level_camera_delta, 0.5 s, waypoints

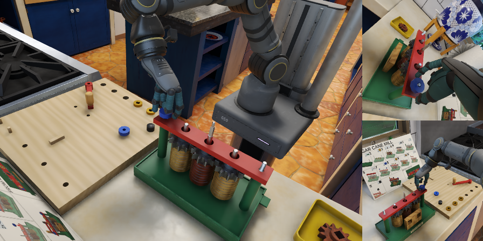R 1 307 428, 0 100 0, 54 0 -84, 16, tips -1 19 105, 25 59 105, 5 37 62. Base. Camera 471, 7 61 79, 99 -11 0

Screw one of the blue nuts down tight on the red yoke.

R500500500500500500484t509515500i495485497m500500500 B500500500
